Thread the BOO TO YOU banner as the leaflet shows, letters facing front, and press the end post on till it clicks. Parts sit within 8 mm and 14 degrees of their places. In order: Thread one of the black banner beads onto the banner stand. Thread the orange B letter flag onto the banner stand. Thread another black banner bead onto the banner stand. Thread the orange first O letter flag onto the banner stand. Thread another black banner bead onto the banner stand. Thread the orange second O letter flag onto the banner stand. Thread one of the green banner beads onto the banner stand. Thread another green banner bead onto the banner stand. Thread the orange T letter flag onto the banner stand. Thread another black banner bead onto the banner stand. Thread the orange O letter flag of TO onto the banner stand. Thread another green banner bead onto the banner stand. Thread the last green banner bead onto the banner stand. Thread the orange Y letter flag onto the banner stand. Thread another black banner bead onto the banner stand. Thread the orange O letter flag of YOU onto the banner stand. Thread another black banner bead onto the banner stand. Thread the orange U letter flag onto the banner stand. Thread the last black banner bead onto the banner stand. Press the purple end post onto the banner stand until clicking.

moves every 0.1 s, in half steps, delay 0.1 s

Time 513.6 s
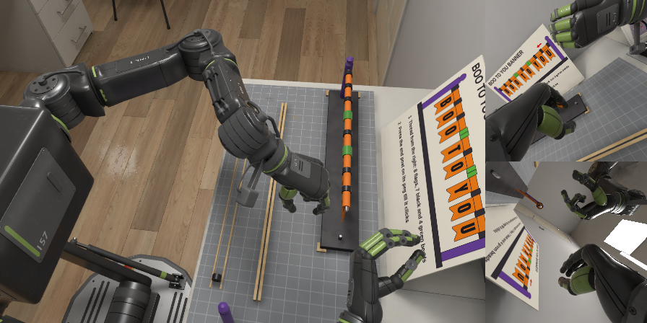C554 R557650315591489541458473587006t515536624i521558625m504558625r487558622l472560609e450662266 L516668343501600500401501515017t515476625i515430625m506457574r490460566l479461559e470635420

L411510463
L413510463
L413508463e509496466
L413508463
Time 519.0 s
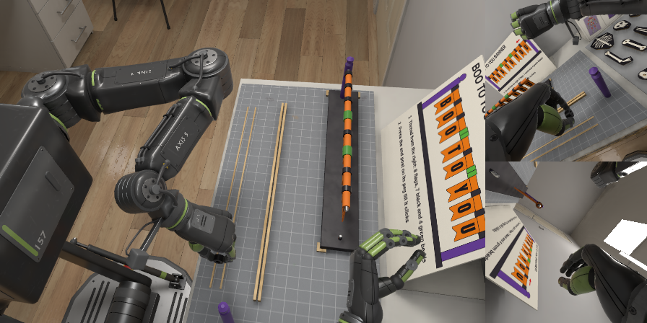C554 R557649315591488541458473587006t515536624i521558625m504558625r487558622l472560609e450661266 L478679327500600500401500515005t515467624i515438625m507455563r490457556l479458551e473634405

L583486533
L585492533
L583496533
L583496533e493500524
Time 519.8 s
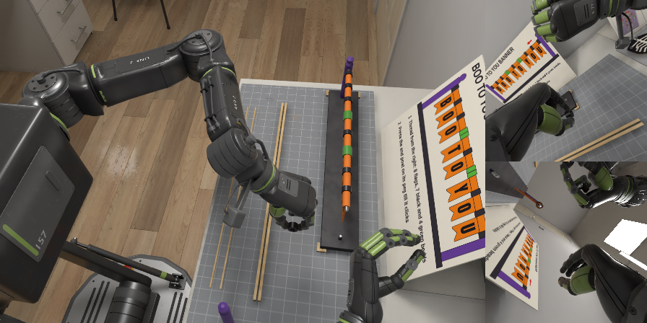C554 R557649315591488541458473587006t515536624i521558625m504558625r487558622l472560609e450661266 L516675340500600500401500515005t515467624i515438625m507455563r490457556l479458551e470634418

L572498505
L562496496
L550496494
L540498498e505496474
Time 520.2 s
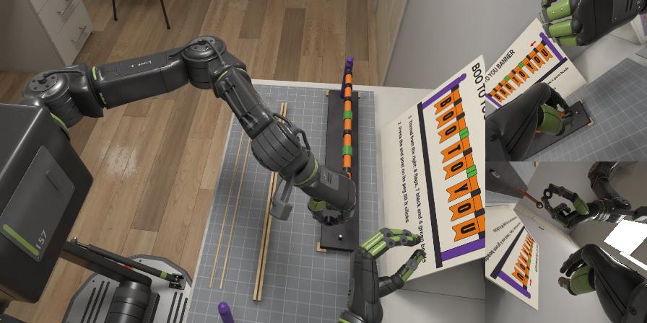C554 R557649315591488541458473587006t515536624i521558625m504558625r487558622l472560609e450661266 L532675342499600500401499515005t515467624i515438625m507455563r490457556l479458551e471635414

L526500507
L511498516
L505494516
L502498510
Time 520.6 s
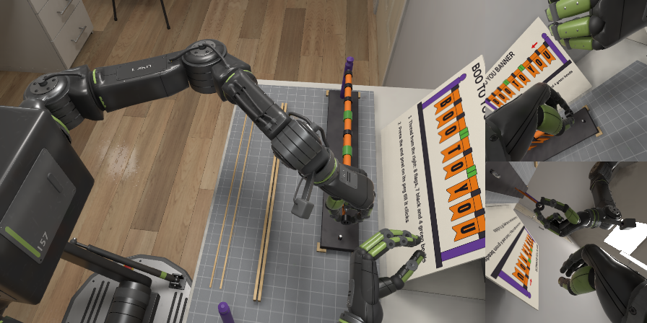C554 R557649315591488541458473587006t515536624i521558625m504558625r487558622l472560609e450662266 L539675343500600500401500515005t515467624i515438625m507455563r490457556l479458551e472635411

hold
hold
hold
hold
L496498500
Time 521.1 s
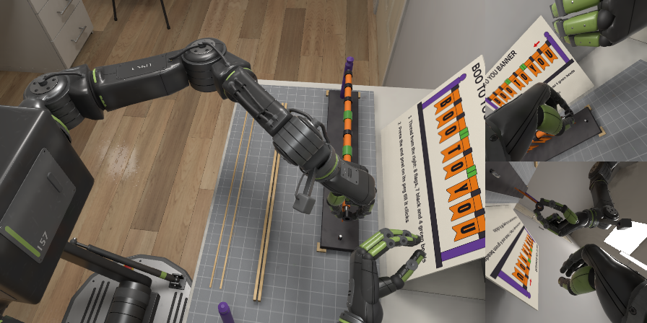C554 R557649315591488541458473587006t515536624i521558625m504558625r487558622l472560609e450662266 L540675345500600500401500515005t515467624i515438625m507455563r490457556l479458551e472635412

hold
L496498500
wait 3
L498496502
L498496504
L498496506
L498498508
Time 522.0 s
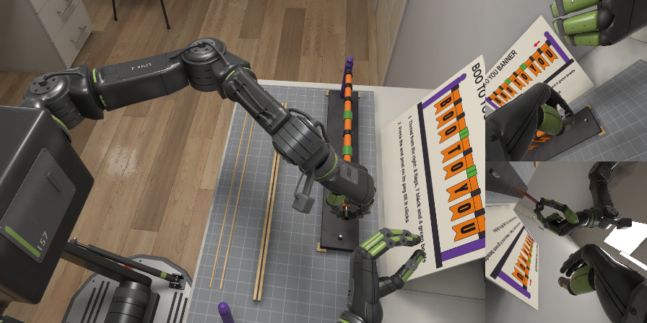C554 R557649315591488541458473587006t515536624i521558625m504558625r487558622l472560609e450662266 L540675345500600500401500515005t515467624i515438625m507455563r490457556l479458551e472635413

L498498508
L498498506
L498498506
L498498506
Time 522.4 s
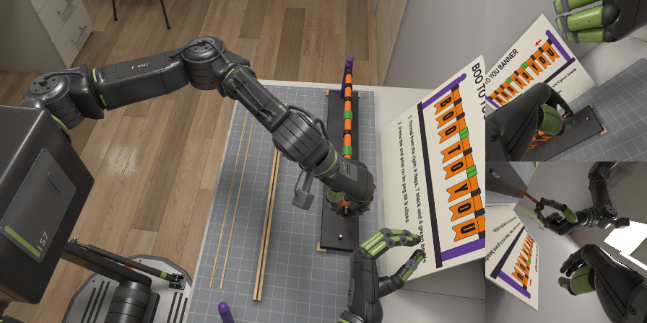C554 R557649315591488541458473587006t515536624i521558625m504558625r487558622l472560609e450662266 L540675347500600500401500515005t515467624i515438625m507455563r490457556l479458551e471635414

L498498506
L498498506
L498498506
L498498506
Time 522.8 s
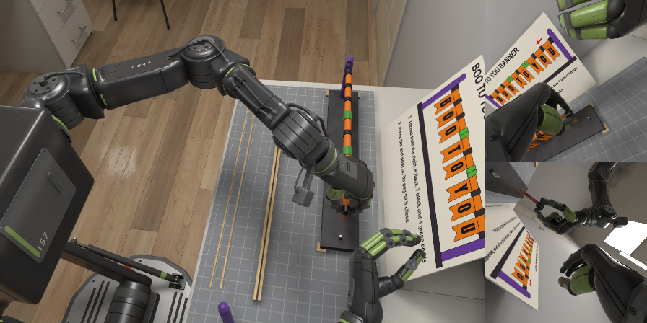C554 R557649315591488541458473587006t515536624i521558625m504558625r487558622l472560609e450662266 L540675348500600500401500515005t515467624i515438625m507455563r490457556l479458551e471636415

L500498506
L500498508
L500498510
hold
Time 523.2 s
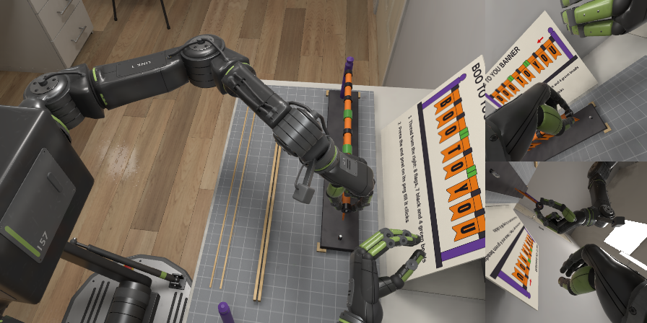C554 R557649315591488541458473587006t515536624i521558625m504558625r487558622l472560609e450662266 L540675350500600500401500515005t515467624i515438625m507455563r490457556l479458551e471636416

hold
hold
Lt501494499i501506499
Lt501500500i500501500
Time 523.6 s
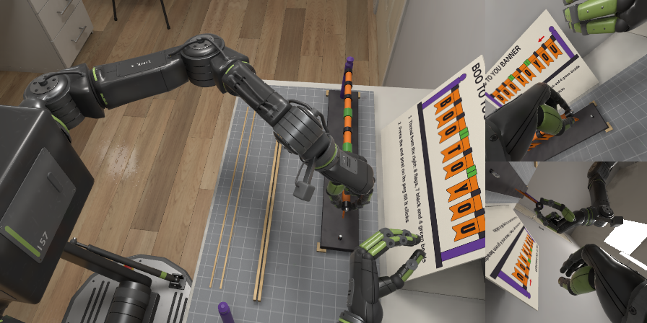C554 R557649315591488541458473587006t515536624i521558625m504558625r487558622l472560609e450662266 L540675350500600500401500515005t515467624i515438625m507455563r490457556l479458551e471636417

Lt500502500i500498500
Lt500504500i500496500
Lt500510500i500491500m500500502r500501502l500501501
Lm500500504r500504504l501503503
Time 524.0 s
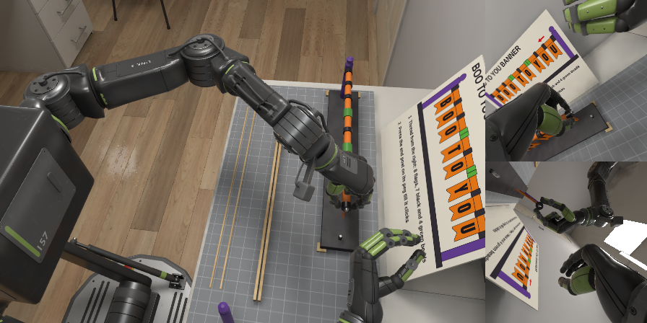C554 R557649315591488541458473587006t515536624i521558625m504558625r487558622l472560609e450662266 L540675350500600500401500515009t515469625i515436626m507455563r490457556l479458551e471636417

Lt500506500m500500506r500501505l500502505
Li500499500m499500506r500501503l500501503
Lm499500505r500499504l500500502
Lm500500502l500500502
